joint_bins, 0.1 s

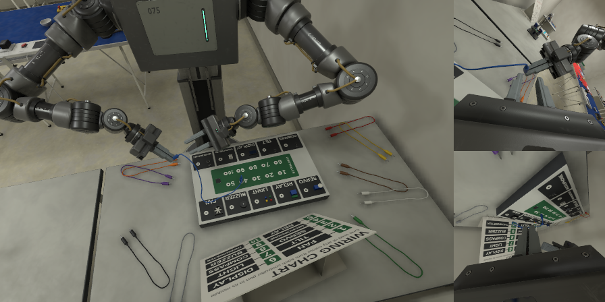R joints 65 49 -96 132 -24 -30 75, 410 -84 169, 30 70 -64, -92 39 -1, 2. L joints 68 40 -111 127 6 -17 -89, 400 -7 210, 21 -92 -34, -78 -37 50, 27. Torso joints 795. Base. Camera 862 130 831, -57 -2 -82, 5 100 -6

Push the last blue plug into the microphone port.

128 128 128 128 128 128 128 0 124 126 128 124 130 130 126 63 128 128 128 128
